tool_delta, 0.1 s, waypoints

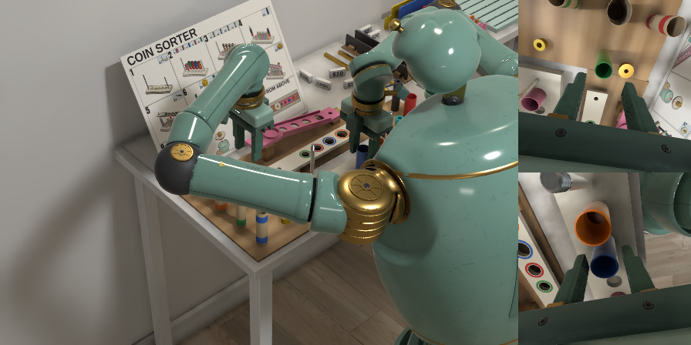R 219 1170 1455, 0 100 0, 64 0 -77, 42. L -29 1116 1403, 0 100 0, -64 0 77, 44. Base. Camera 1241, 0 64 76, 100 0 0

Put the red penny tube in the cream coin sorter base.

R500501481500500499500 L500500500499500499501 B500500500
